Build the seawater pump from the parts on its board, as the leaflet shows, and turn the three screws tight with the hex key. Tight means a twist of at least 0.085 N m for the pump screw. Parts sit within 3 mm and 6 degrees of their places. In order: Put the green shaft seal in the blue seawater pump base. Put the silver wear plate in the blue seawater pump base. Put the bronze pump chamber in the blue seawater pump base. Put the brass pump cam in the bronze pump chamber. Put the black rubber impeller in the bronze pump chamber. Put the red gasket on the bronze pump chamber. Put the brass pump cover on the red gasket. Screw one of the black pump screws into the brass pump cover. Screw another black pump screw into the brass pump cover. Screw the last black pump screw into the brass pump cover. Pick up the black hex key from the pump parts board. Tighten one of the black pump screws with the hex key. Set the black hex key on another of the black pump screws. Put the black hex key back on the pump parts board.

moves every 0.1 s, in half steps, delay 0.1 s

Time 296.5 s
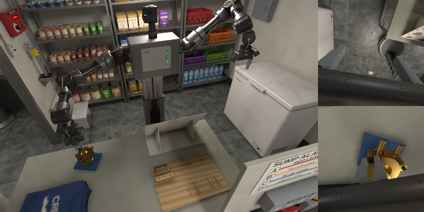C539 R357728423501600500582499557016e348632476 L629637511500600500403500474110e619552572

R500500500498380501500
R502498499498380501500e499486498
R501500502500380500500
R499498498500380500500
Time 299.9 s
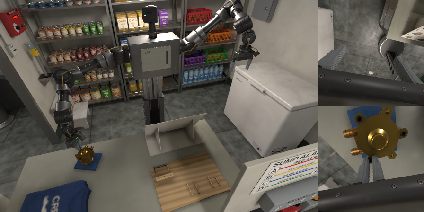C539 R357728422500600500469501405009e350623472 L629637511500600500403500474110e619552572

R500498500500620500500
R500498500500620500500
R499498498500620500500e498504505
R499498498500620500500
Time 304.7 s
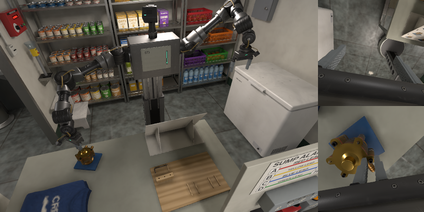C539 R357727422500600500406500533016e349627474 L629637511500600500403500474110e619552572

R500500500500380500500
R500500500500380500500
R500498500499378498500
R500498500499378498500
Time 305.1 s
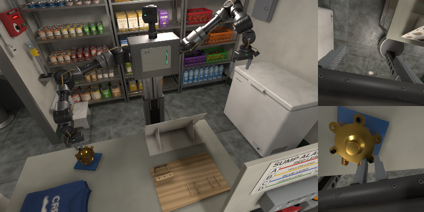C539 R357727422500600500412500453016e349625473 L629637511500600500403500474110e619552572

R500500500500378500500
R500500500500380500492
R500500500500378500500e506484489
R500500500500386500500
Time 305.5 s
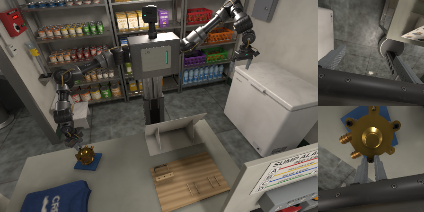C539 R357727422500600500486500401009e350622472 L629637511500600500403500474110e619552572

R500500500500426500500
R500500500500468500500
R500500500500494500497
hold
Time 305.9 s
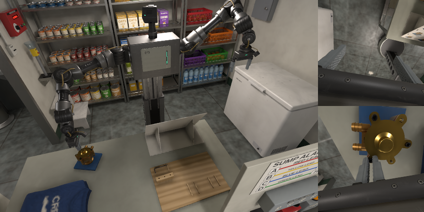C539 R357727422500600500520500402009e350621471 L629637511500600500403500474110e619552572

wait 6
R500502500
hold
hold
R500502500500546500500
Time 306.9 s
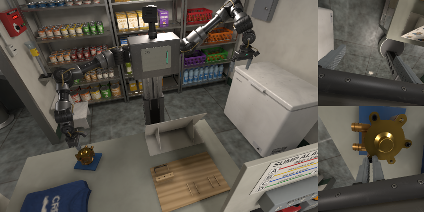C539 R357727422500600500519500402009e350621471 L629637511500600500403500474110e619552572

R500502500500592500500
R500502500500620500500
R500502500500622500500
R499502498500620500500
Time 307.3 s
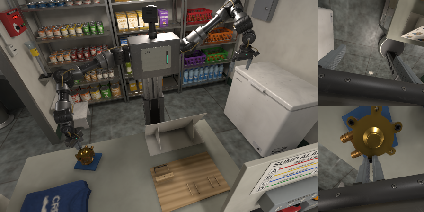C539 R357727422500600500451500413009e349623473 L629637511500600500403500474110e619552572

R499502498500622500500
R499502498500622500500
R499502498500622500500
R499502498500622500500
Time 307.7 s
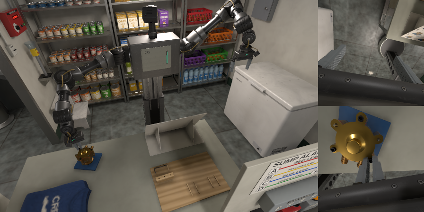C539 R357727423500600501406501467009e349625473 L629637511500600500403500474110e619552572

R499502498500622500500e499504503
R499502498500620500500
R499502498501620502500
R499502498501620502500
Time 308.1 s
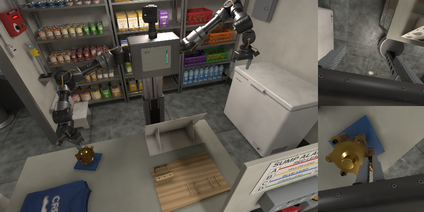C539 R357727422501600500412501548009e349627474 L629637511500600500403500474110e619552572

R499502498501620502500
R499502498500622500500
R497502499498622501500
R497502499498620501500
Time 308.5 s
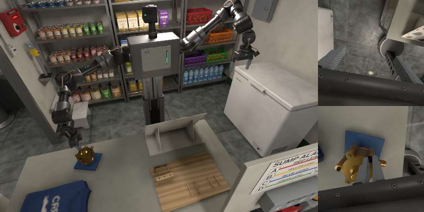C539 R357727422500600500487500599009e348630475 L629637511500600500403500474110e619552572

R497502499500620500500
R497502499502620499500e502504499
R497500499500620500500
R498500501500622500500
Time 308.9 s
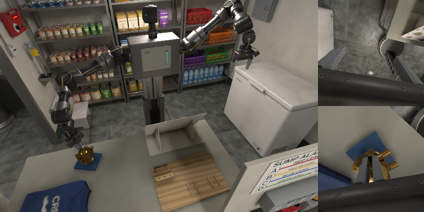C539 R357728422501600500564500577009e348631476 L629637511500600500403500474110e619552572

R498500501500622500500
R498500501502622499500
R498500501501620502500
R498500501501620502500
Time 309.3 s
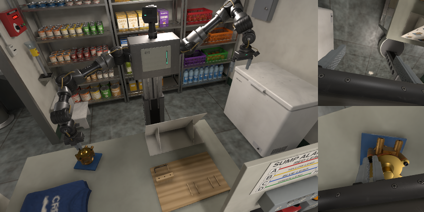C539 R357728422501600500599499514009e348633476 L629637511500600500403500474110e619552572

R498500501500620500500
R500500500500620500500e501504502
R500500500500612500507
R500502500500574500500
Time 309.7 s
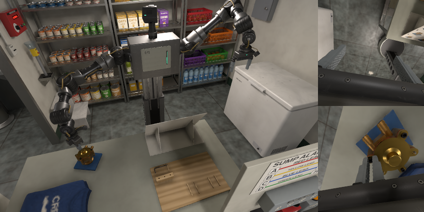C539 R357728422500600500577500436009e348635477 L629637511500600500403500474110e619552572

R500502500500524500500
R500502500500460500500
R502500499500410500500
R502500499500384500500
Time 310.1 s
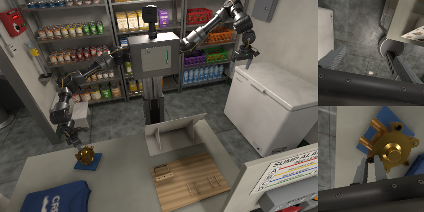C539 R357728422500600500581500441016e348635477 L629637511500600500403500474110e619552572

R500500500500378500500
R500500500500380500500
R501500502500380500500
R500500500500380500500e499484498
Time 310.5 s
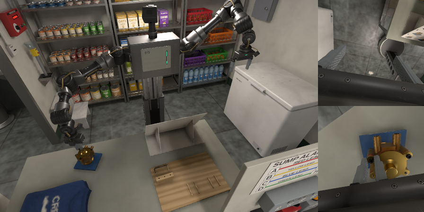C539 R357728422500600500599500510016e348634476 L629637511500600500403500474110e619552572

R500500500500380500500
R500500500500380500500
R500500500500380500500
R498500501500380500500
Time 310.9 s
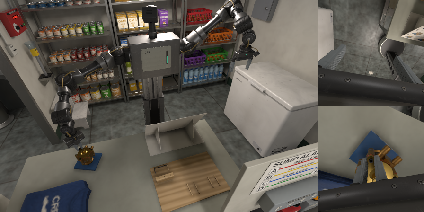C539 R357728422500600500559500581016e348631476 L629637511500600500403500474110e619552572

R498500501500380500500
R500500500500380500500
R500498500500378500500
R502498499500380500500e501484497
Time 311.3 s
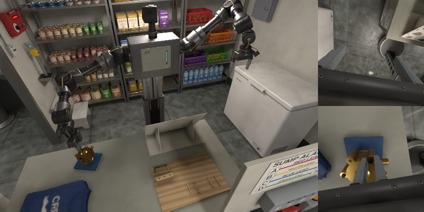C539 R357728422500600500471500596016e349630475 L629637511500600500403500474110e619552572

R500500500500378500500
R500500500500380500500
R500500500500380500500
R500498500499380498500
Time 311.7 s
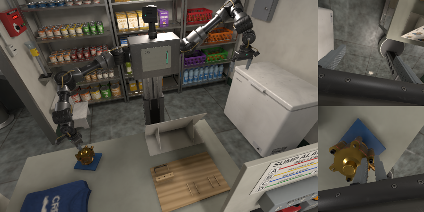C539 R357728422500600501414500552016e349628474 L629637511500600500403500474110e619552572

R500500500499380498500
R500500500498378501500
R501500502498378501500e501482493
R501500502500380500500
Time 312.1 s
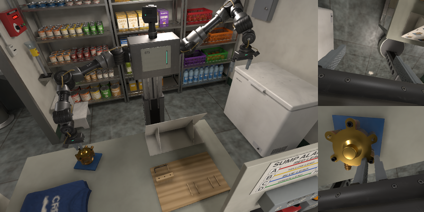C539 R357728422500600500408500462016e349625473 L629637511500600500403500474110e619552572

R500500500500378500500
R500500500500380500500
R500500500500380500492
R500500500500380500500
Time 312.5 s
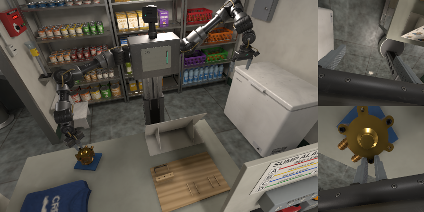C539 R357728422500600500466500406016e350623472 L629637511500600500403500474110e619552572

R500500500500386500500
R499498498500424500500
hold
hold
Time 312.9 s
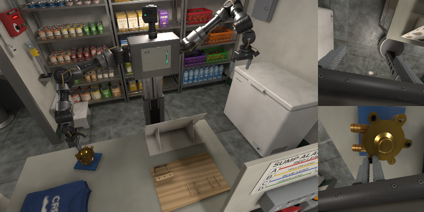C539 R357728422500600500519500402009e350622472 L629637511500600500403500474110e619552572

hold
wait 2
R500498500500546500500
R500498500500592500500
R500498500500620500500
